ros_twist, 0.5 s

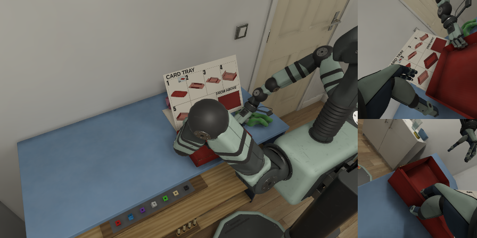R 409 -54 21, 0 0 -100, -5 100 0, 6, tips 13 32 104, 17 51 105, 4 50 105, -10 50 102. L 404 238 162, 28 -19 -94, -77 54 -34, 81, tips 13 11 103, 18 -89 104, 3 -90 105, -11 -90 102. Base. Camera -156 608 911, 62 -34 -71, -48 -88 0

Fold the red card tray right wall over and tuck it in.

right_twist: {linear: {x: -0.001, y: 0.004, z: 0.053}, angular: {x: 0.00, y: 0.00, z: 0.00}}
right_gripper: {position: 0.023}
right_thumb: {thumb_x: 0.000, thumb_y: -0.025, thumb_z: 0.001}
right_index: {index_x: 0.000, index_y: 0.020, index_z: 0.001}
right_middle: {middle_x: 0.000, middle_y: 0.015, middle_z: 0.000}
right_ring: {ring_x: 0.000, ring_y: 0.016, ring_z: 0.000}
left_twist: {linear: {x: 0.000, y: 0.000, z: 0.000}, angular: {x: 0.00, y: 0.00, z: 0.00}}
left_gripper: {position: 0.081}
left_thumb: {thumb_x: 0.000, thumb_y: 0.000, thumb_z: 0.000}
left_index: {index_x: 0.000, index_y: 0.000, index_z: 0.000}
left_middle: {middle_x: 0.000, middle_y: 0.000, middle_z: 0.000}
left_ring: {ring_x: 0.000, ring_y: 0.000, ring_z: 0.000}
cmd_vel: {linear: {x: 0.000, y: 0.000}, angular: {z: 0.000}}
